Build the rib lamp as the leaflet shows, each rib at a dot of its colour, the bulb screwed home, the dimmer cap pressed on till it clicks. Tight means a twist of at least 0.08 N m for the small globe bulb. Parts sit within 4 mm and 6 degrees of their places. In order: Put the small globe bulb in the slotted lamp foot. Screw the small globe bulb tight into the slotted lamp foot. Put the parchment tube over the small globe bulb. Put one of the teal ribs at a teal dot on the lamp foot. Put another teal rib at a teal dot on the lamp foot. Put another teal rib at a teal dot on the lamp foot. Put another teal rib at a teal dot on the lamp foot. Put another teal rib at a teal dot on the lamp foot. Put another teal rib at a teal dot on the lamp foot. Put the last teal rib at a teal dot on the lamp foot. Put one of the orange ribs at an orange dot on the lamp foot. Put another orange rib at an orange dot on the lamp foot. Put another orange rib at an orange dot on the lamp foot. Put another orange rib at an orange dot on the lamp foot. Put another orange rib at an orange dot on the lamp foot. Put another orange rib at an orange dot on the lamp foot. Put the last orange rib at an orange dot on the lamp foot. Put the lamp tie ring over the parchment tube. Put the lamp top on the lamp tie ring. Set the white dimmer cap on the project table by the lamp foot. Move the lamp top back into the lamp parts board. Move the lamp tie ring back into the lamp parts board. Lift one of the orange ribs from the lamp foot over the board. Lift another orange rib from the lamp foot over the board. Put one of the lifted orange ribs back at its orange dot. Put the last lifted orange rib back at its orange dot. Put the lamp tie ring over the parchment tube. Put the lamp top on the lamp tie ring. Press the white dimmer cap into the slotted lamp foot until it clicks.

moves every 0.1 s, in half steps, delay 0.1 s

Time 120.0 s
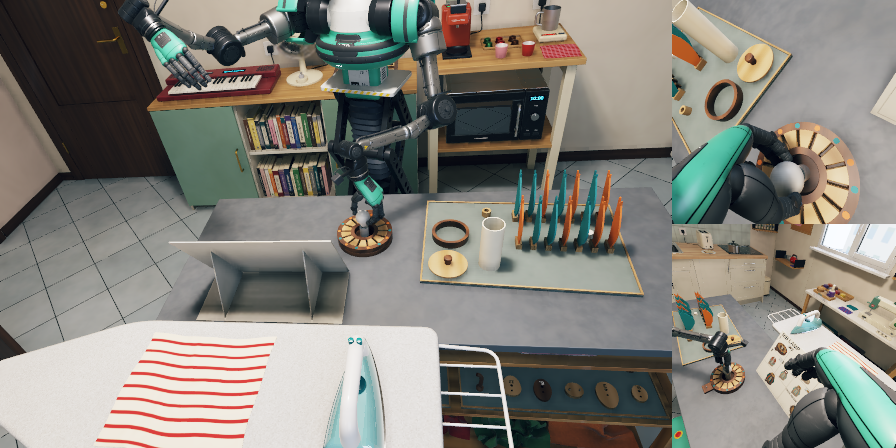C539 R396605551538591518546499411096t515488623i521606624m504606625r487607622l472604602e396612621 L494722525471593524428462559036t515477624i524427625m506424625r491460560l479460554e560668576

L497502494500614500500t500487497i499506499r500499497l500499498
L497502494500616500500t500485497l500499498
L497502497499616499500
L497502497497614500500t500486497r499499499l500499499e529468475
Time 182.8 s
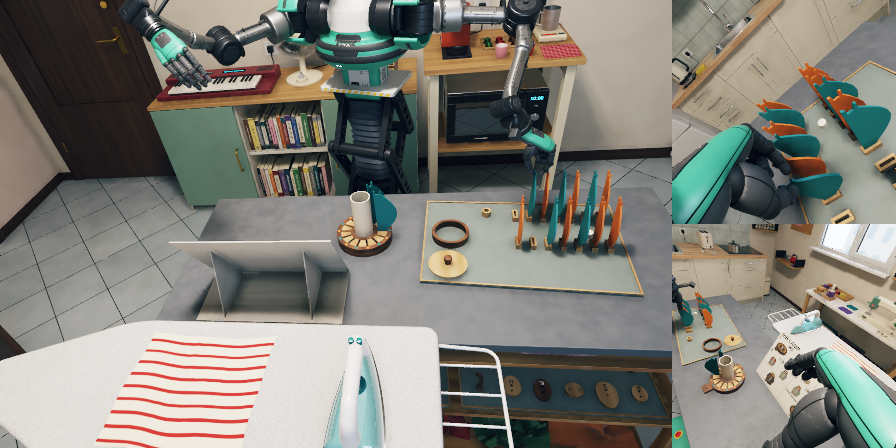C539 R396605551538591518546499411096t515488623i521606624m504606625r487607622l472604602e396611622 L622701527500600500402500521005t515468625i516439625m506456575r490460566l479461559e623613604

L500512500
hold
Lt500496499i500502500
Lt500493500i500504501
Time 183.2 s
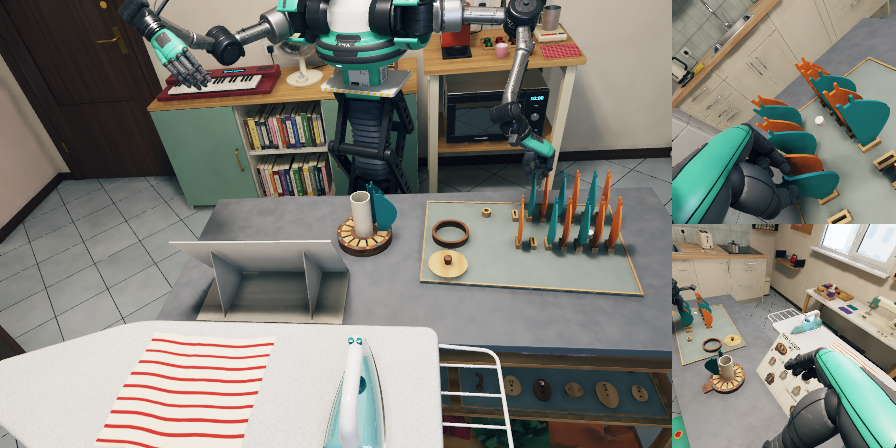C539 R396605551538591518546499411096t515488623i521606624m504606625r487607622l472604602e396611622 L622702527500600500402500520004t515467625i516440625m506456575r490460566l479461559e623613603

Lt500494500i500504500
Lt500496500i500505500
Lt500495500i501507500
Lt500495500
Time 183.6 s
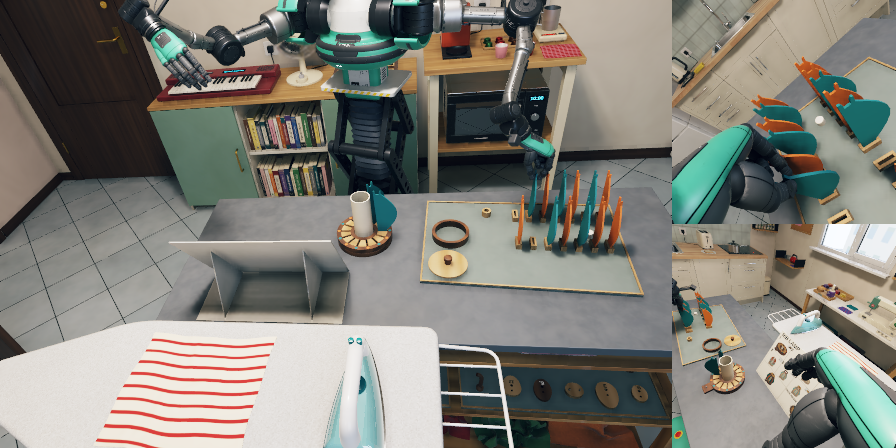C539 R396605551538591518546499411096t515488623i521606624m504606625r487607622l472604602e396611622 L622702527500600500402500520000t515462625i516444626m506456575r490460566l479461559e623613603

Lt500497499i500503499
Lt501494497i501506497m500500497r500500498l500499498
Lr500500497l501500497
Lt501492498i501508498m500500497l501500497
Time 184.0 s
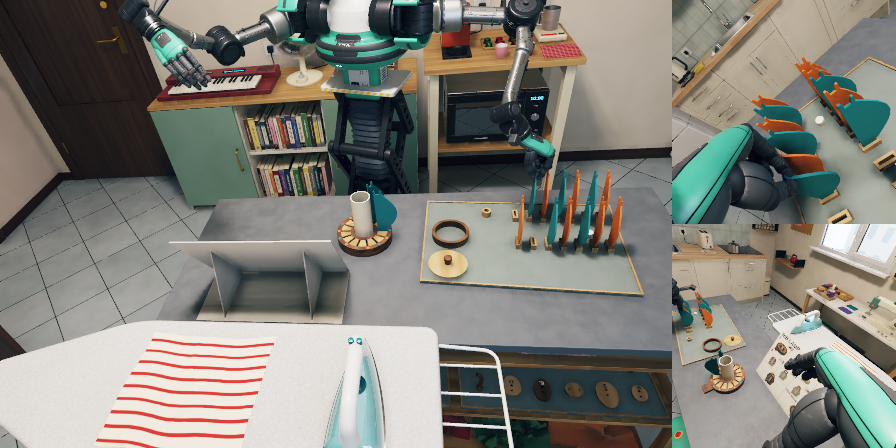C539 R396605551538591518546499411096t515488623i521606624m504606625r487607622l472604602e396611622 L622702527500600500402500520000t515461624i516446626m506456573r490460565l479461558e623613603

Lm500500497r500500497l501500498
hold
Lm500500497r500500497l500499498
L501496501
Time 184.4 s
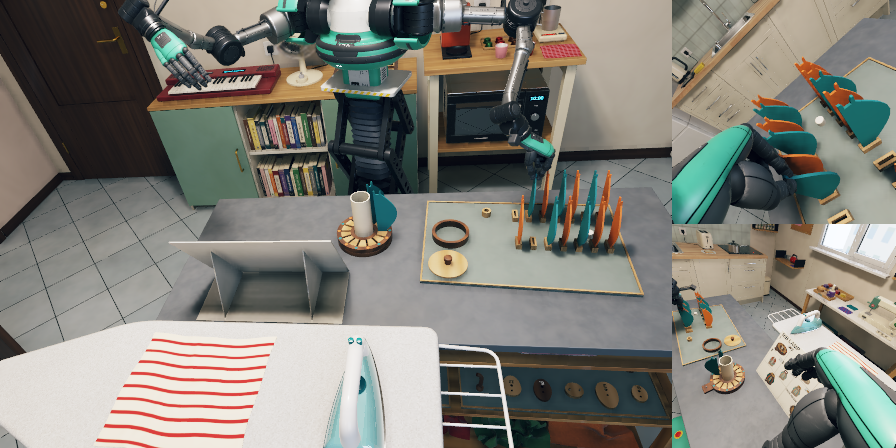C539 R396605551538591518546499411096t515488623i521606624m504606625r487607622l472604602e396611622 L622702527500600500402500520000t515461625i516446626m506456569r490460561l479461555e623613603

L503474500m500500497r500499498
L503448500
L501420499
L500400500
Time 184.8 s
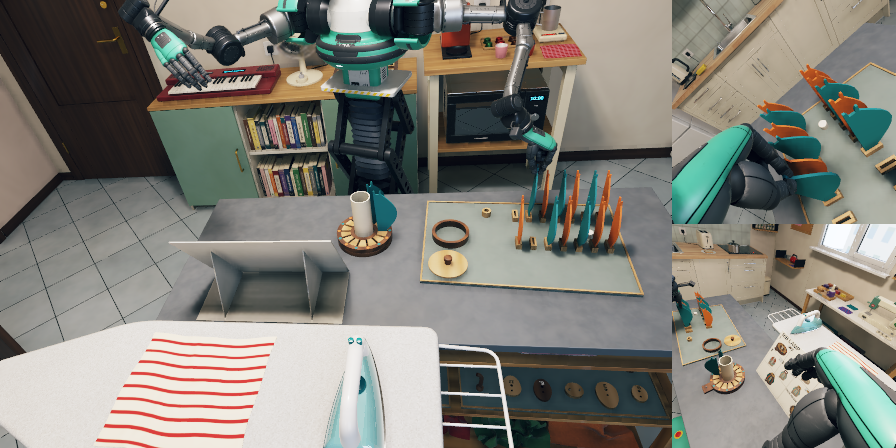C539 R396605551538591518546499411096t515488623i521606624m504606625r487607622l472604602e396611622 L623693527500600500402500520000t515460625i516446626m506456566r491459560l479460554e624612607

L499388499e504502534
L499384499e504504531
L494384494e502504516
L484388488e500496492
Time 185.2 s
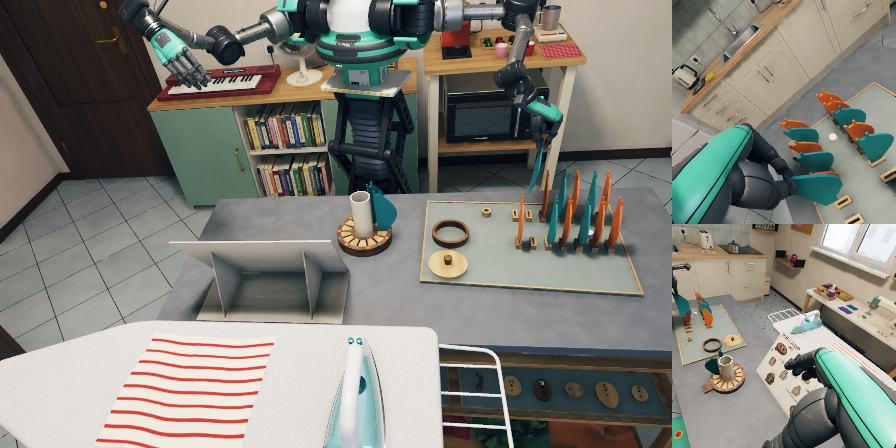C539 R396605551538591518546499411096t515488623i521606624m504606625r487607622l472604602e396611622 L622669527500600500402500520000t515460625i516446626m506456566r491459560l479460554e624612613

L457414470501498499500e496496455
L428442451e490492421
L408472440500496497500e481492401
L399488440500494497500
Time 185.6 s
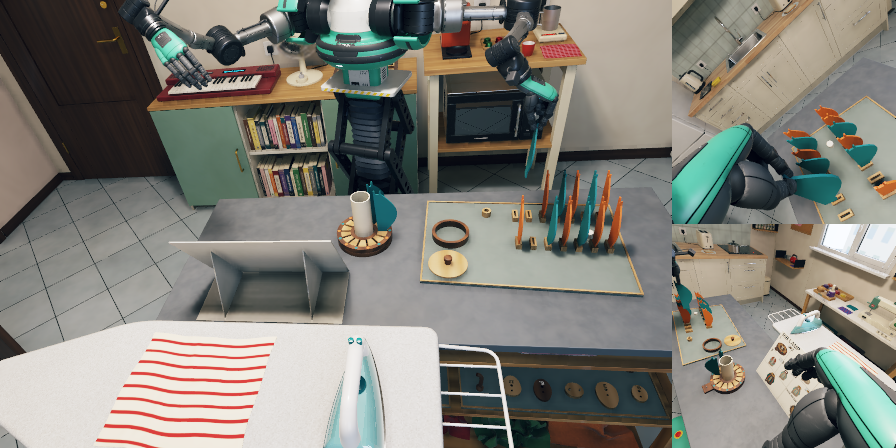C539 R396605551538591518546499411096t515488623i521606624m504606625r487607622l472604602e396611622 L610656519501600500402501519000t515460625i516446626m506456566r491459560l479460554e622611600

L394496449500492497500
L396498459500490500500
L412498474500490500500
L432498485500490500500
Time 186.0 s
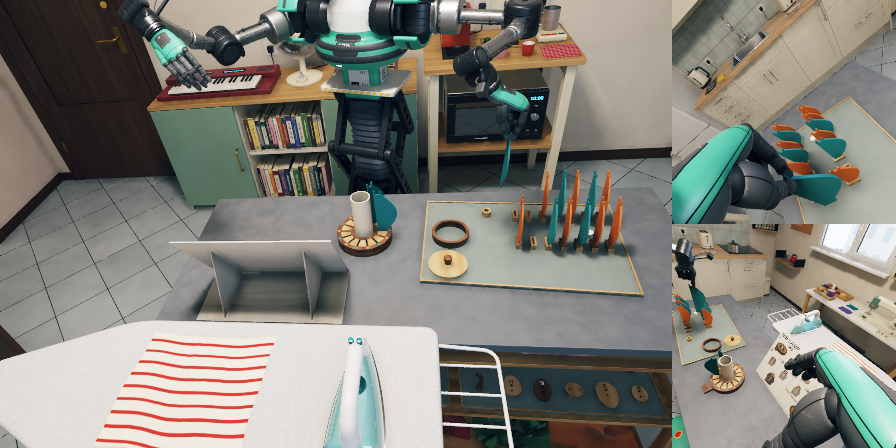C539 R396605551538591518546499411096t515488623i521606624m504606625r487607622l472604602e396611622 L589656509501600500401501512000t515460625i516446626m506456566r491459560l479460554e615608580

L445500492500490500500
L445500492500490500500
Re499500501 L425498489500488500500e453468445
L404496488499484499500e435450432
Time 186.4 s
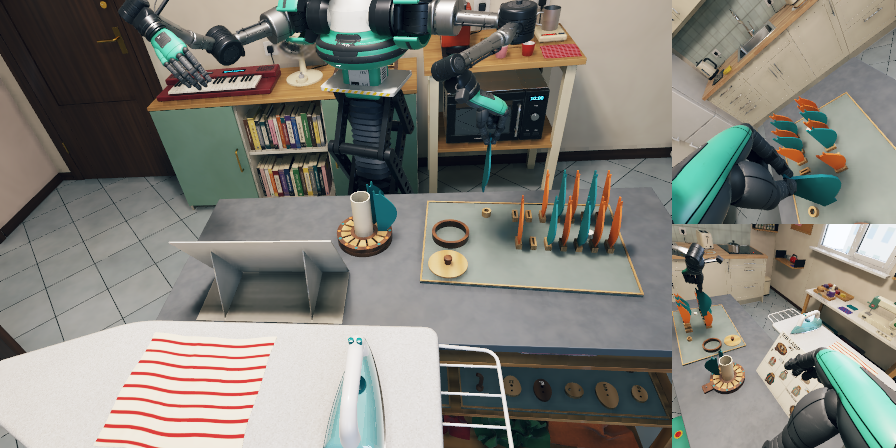C539 R396605551538591518546499411096t515488623i521606624m504606625r487607622l472604602e396611622 L578656508502600500400502506000t515460625i516446626m506456566r491459560l479460554e610607573

L386490486497480497500e413438423
L382494487500478497500e402450426
L382498490501478499500e398464436
L384498494500478500500e395474445
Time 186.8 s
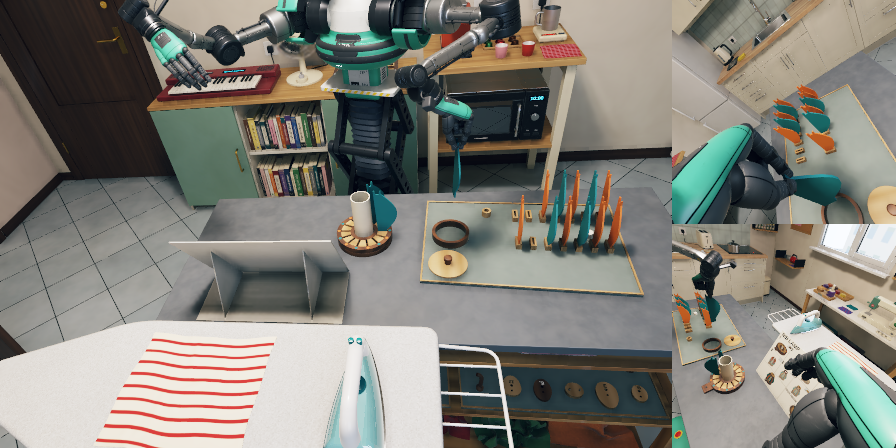C539 R396605551538591518546499411096t515488623i521606624m504606625r487607622l472604602e396611622 L552656504503600500401503490000t515460625i516446626m506456566r491459560l479460554e589595555

L384498500500476500500e391478455
L384496506500476500500e390480465
L384498511500474500500e390486473
L384496514500472500500e389486483
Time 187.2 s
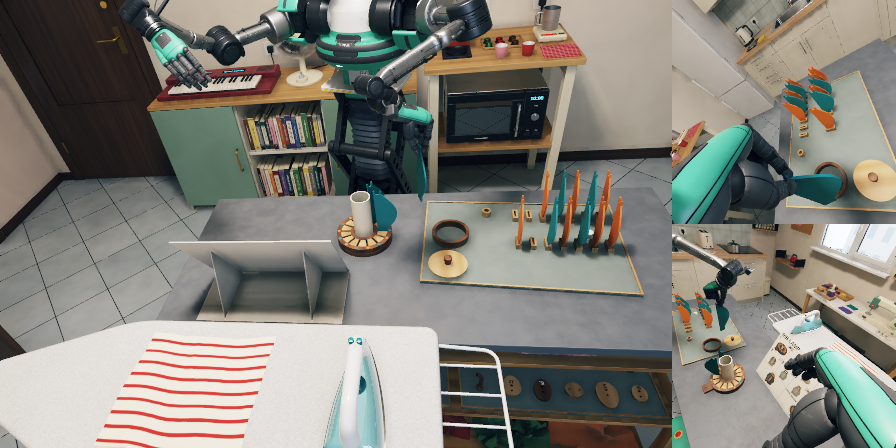C539 R396605551538591518546499411096t515488623i521606624m504606625r487607622l472604602e396611622 L531655505504600501403504475000t515460625i516446626m506456566r491459560l479460554e572592549

L385498520500472500500e389490491
L389500527500470500500e395496500
L403498529499474501500e408496504
L423496526499478501500e429498507
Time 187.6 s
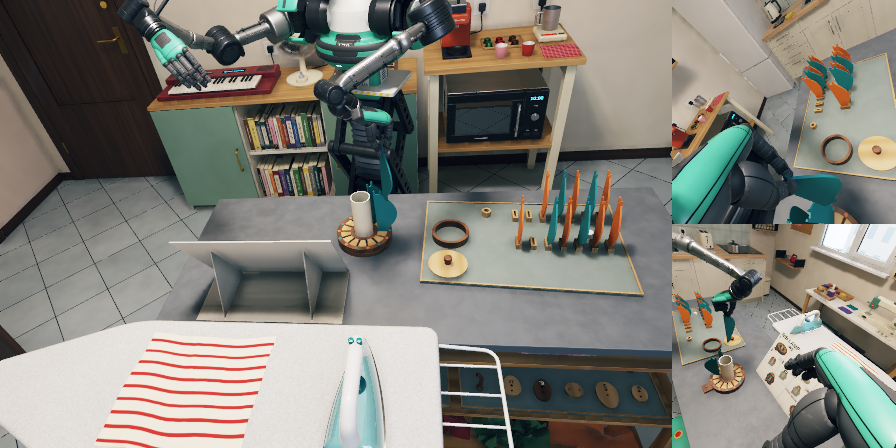C539 R396605551538591518546499411096t515488623i521606624m504606625r487607622l472604602e396611622 L505655510505600503412505454000t515460625i516446626m506456566r491459560l479460554e544590546

L454498517500486500500e456500508
L483500506500494500500
L500500500
hold
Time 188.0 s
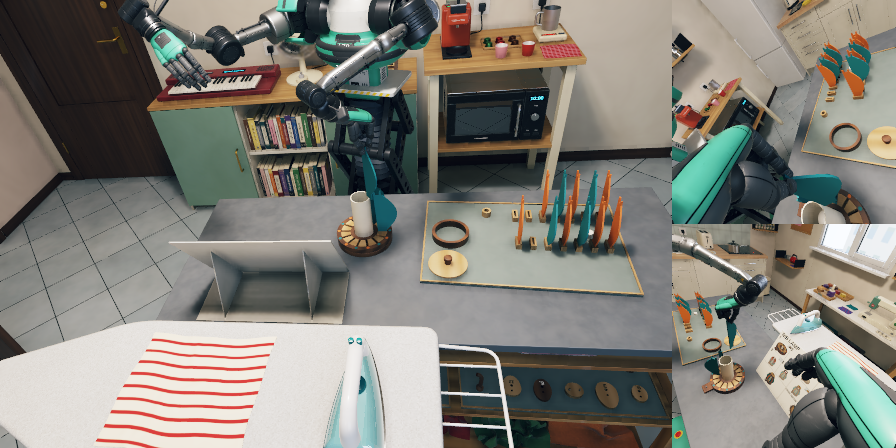C539 R396605551538591518546499411096t515488623i521606624m504606625r487607622l472604602e396611622 L499655512505600503415505448000t515460625i516446626m506456566r491459560l479460554e538590547

hold
hold
L501518501500496500500
L503540503499494501500
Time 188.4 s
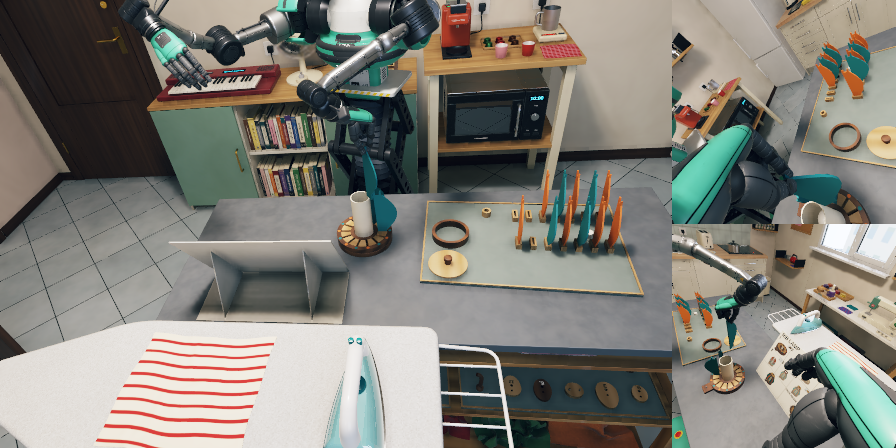C539 R396605551538591518546499411096t515488623i521606624m504606625r487607622l472604602e396611622 L499656512504600503415505447000t515460625i516446626m506456566r491459560l479460554e538591547

L504572504499492501500
L504594504499494501500
L503606503499496499500
L499606501
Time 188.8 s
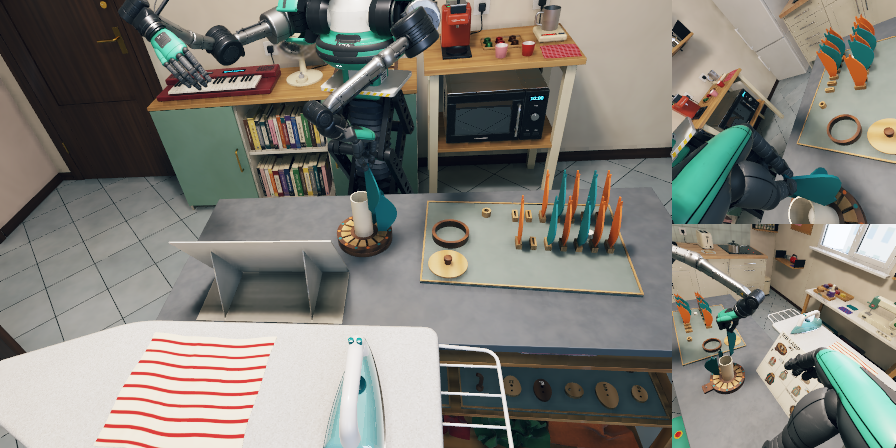C539 R396605551538591518546499411096t515488623i521606624m504606625r487607622l472604602e396611622 L500674513504600502418505443000t515460625i516446626m506456566r491459560l479460554e537599546

L499600501
L499592501
L500566500
L500542500
